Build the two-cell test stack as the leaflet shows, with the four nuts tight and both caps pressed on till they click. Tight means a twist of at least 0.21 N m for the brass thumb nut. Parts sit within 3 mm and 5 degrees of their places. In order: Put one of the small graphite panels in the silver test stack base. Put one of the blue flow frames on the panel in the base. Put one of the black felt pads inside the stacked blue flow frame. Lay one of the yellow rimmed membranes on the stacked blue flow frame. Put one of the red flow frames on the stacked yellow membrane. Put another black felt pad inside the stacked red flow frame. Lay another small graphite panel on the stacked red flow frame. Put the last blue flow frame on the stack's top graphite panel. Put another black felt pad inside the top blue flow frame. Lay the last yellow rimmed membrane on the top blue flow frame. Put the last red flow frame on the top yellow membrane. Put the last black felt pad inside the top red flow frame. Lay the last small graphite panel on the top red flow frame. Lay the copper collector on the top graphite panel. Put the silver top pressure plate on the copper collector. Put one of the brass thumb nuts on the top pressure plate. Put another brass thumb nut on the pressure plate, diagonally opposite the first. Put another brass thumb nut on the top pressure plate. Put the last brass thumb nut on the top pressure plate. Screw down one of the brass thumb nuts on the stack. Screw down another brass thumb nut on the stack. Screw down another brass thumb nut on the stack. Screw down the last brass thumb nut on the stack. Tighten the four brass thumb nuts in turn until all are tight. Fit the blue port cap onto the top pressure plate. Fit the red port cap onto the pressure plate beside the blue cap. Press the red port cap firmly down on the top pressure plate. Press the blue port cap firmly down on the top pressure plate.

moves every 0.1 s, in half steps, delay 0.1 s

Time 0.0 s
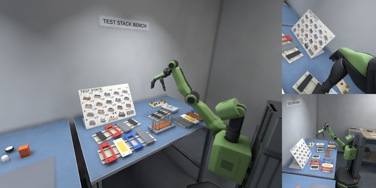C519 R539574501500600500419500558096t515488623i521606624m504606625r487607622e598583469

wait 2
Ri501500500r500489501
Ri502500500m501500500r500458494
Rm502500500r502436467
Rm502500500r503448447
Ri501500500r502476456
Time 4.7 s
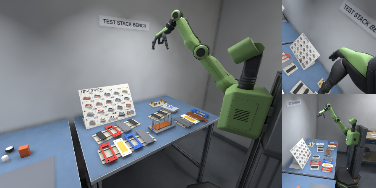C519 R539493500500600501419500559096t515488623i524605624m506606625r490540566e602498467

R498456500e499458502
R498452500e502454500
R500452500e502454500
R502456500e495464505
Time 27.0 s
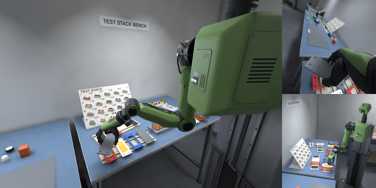C519 R462607377489599500401489502053t515512624i524581625m506581625r490542556e560586389

R503496485501494504500
hold
hold
hold
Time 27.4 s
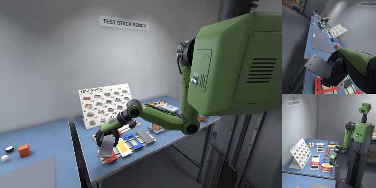C519 R463606374487599500401487497053t515512624i524581625m506581625r490542556e561586387

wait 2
R500502498
hold
R500500498500500500500
hold
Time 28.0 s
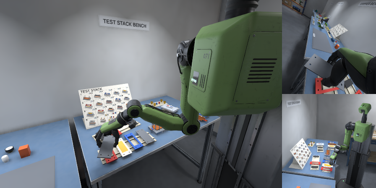C519 R462606374487599500401487497053t515512624i524581625m506581625r490542556e561586387

hold
B500500498
B500500492
B501500482
B502500472
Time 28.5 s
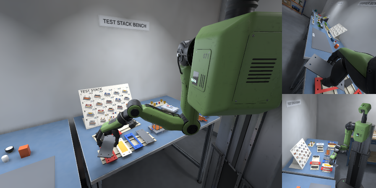C519 R463606377487599500401487499053t515512624i524581625m506581625r490542556e562586387

R502500501 B502500463
B502500454
R502498501t502515498r500501499 B502500447
B503500441
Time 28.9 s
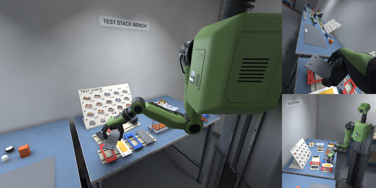C519 R468606391487599502402487512053t515512624i524581625m506581625r490543556e568586389

B504500434
B504500429
B503500425
R500500502 B504500422
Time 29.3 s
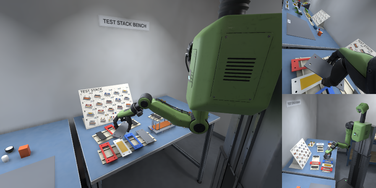C519 R480606413488599504406487533053t516512624i524581625m506580625r490543555e577586389

B504500419
B504500418
B504500419
B504500420
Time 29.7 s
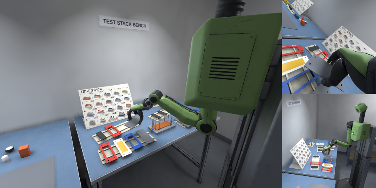C519 R499606434489599507417487555053t516512624i524581625m506580625r490543555e587586388

B504500422
Rt500515498 B504500425
B504500430
B503500436
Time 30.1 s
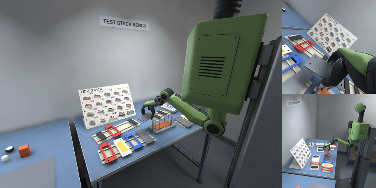C519 R520606449491599510432487572053t516512624i524581625m506580625r490543555e596586384

B503500442
B503500449
B502500458
R498500500 B501500467
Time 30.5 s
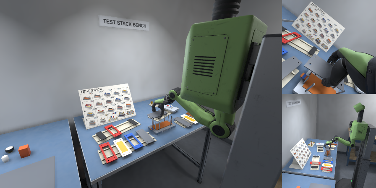C519 R537606456493599511444487582053t516512624i524581625m506580625r490543555e601586380

B501500476
B501500484
R498498499
hold
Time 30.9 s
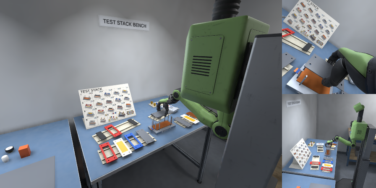C519 R542606457493599511448487584053t516512624i524581625m506580625r490543555e602586378

hold
R500500500
hold
hold
R504510499
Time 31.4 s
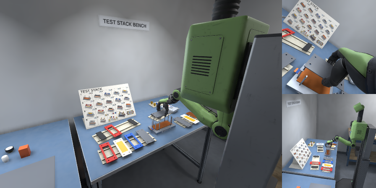C519 R542606457493599511448487584053t516512624i524581625m506580625r490543555e602586378

R506518499502500500500
R506522501t499515498
R504522501502498500500
R502516500
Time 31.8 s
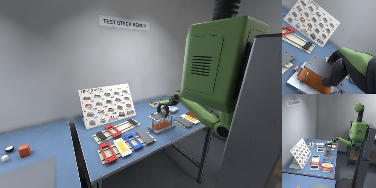C519 R543611457493599512447486584053t515512624i524580625m506581625r490543555e604586377

R502510500
R503506495
R504502493
R501502496495500497500
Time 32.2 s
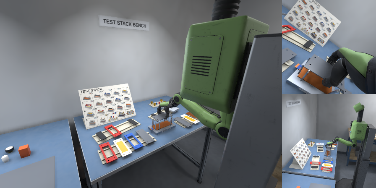C519 R544612457493599513447486584053t515513624i524581625m506581625r490543555e605585376

R500504500492500494500
R499504502493500496500
R497504503497500497500
Rt501515498
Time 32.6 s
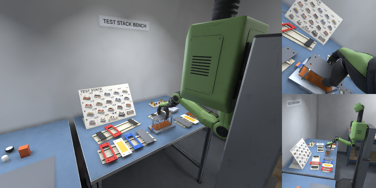C519 R543613457497600508447491584053t515513624i524581625m506581625r490543555e603586378

R500498500500500500500
R500498500
hold
hold
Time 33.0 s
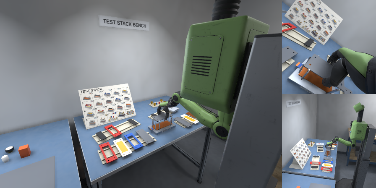C519 R543613457497600508447491584053t515513624i524581625m506581625r490543555e603586378

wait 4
R500504500505500505500
R500508500508502508500
R501508498
R501506498
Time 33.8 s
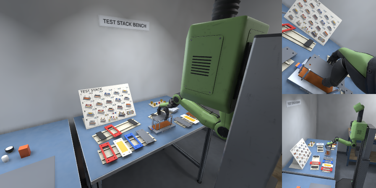C519 R543614457493599512448486584053t515512624i524580625m506581625r490543555e605585376

R500508498
R498512500498500499500
R499512502490500492500t502515498
R497512505485500487500
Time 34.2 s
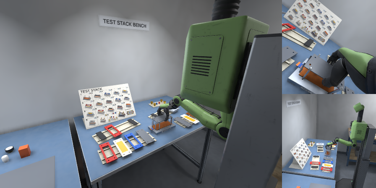C519 R543617457494599510448488585053t515512624i524580625m506581625r490543555e604586377

R497518503488500491500
R498524500493500496500
R500530500
R500534500
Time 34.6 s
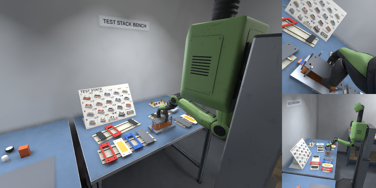C519 R543621457500600502447498585053t516512624i524580625m506580625r490543555e602586379

R500536500
R500534500
R500524500
R500514500
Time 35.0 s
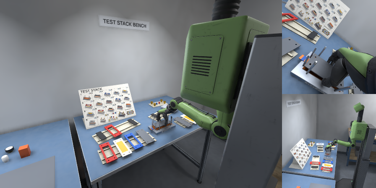C519 R543629457500600502447498585053t516512624i524580625m506580625r490543555e602586378

R500506500
R500502500
hold
hold
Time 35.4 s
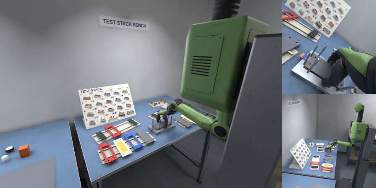C519 R543630457500600502447498585053t516512624i524580625m506580625r490543555e602586378

Rt500508500i500496500m500496500
Rt499500500i500499500m500499500
Rt500498500i500502500m500502500
Rt500498500i500503500m500503500
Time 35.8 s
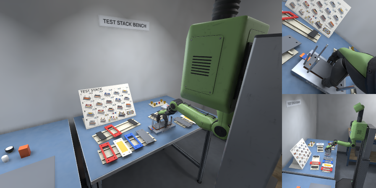C519 R543630457500600502447498585055t515511624i524581626m506581626r490543555e602586378

Rt500497500i500504500m500504500
Rt500494500i500506500m500507500r500499502
Rt500495500m500505500r500499505
Rt500497500r500499505
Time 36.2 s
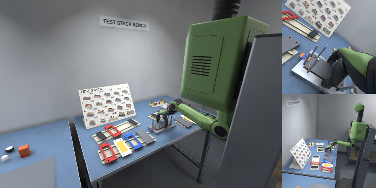C519 R543630457500600502447498585065t515506624i524586626m506587626r490543556e602586378

Rr500499505
Rr500499505
R500496500r500499505
R500488500r500499504
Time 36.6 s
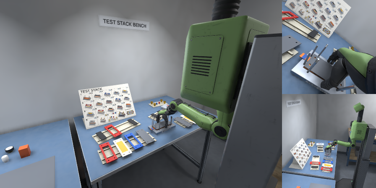C519 R543630457500600502447498585069t515504624i524588626m506588626r490541563e602586378

R500470500
R500448498
R500432498
R500424500
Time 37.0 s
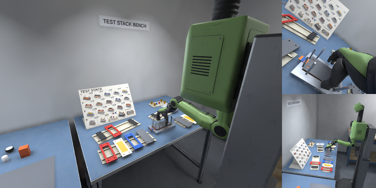C519 R543621457500600502447498585069t515504624i524588626m506588626r490540566e602586379

R500432500
R500450500500500498500
R500472500
R498488500
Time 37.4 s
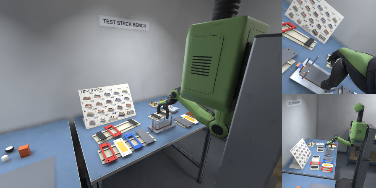C519 R543609457501600503448498585069t515504624i524588626m506588626r490540566e600586383

hold
R500500500
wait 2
B499500499
B492500497
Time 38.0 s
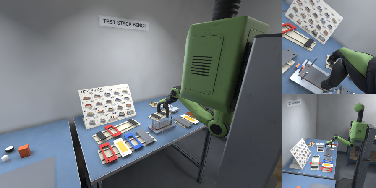C519 R543608457501600502448498585069t515504624i524588626m506588626r490540566e600586383

B482500495
B477500494
R504496493502500501500 B485500495
hold
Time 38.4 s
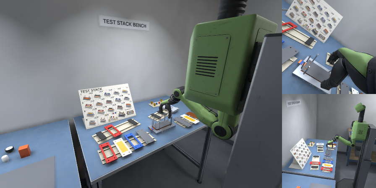C519 R549608451501600503449498586069t515504624i524588626m506588626r490540566e605586376

hold
R506506523498506499500 B500500500
R526502531499514496500
R550500546499524496500
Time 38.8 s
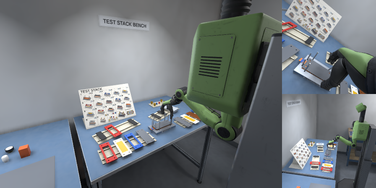C519 R551608454501600502452499588069t515504624i524588626m506588626r490540566e607586379

R565502565499532496500
R569506576499536494500
R572510578499538494500
R577512572499540494500
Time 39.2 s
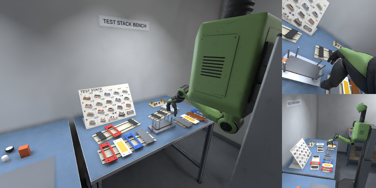C519 R565609467505600500474501597069t515504624i524588626m506588626r490540566e618582393

R580516567499540494500
R581520565499542496500
R583522565499542496500
R585524562499542496500
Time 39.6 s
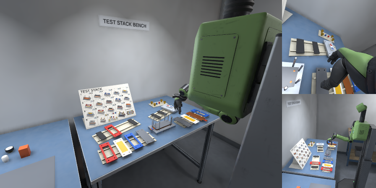C519 R581614482508600497505503600069t515504624i524588626m506588626r490540566e625577404

R586524558501542498500
R589524553504542499500
R591524553504542499500
R592522550504542499500
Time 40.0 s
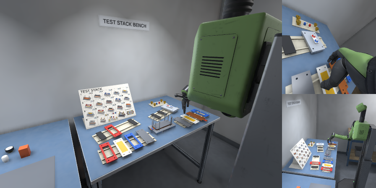C519 R600620494507600495536502593069t515504624i524588626m506588626r490540566e628572412

R593520546504542499500
R596520541506544501500
R597518539506544501500
R597514535508544500500
